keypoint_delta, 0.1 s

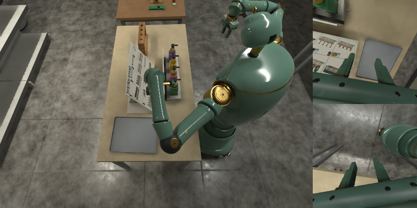R 462 848 982, 0 100 0, 40 0 -91, 40. L -28 808 436, 0 100 0, -1 0 -100, 50. Base. Camera 1071, -3 89 45, 100 3 0

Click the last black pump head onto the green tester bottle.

R500500500 L498500499500500499500501499 B500500500
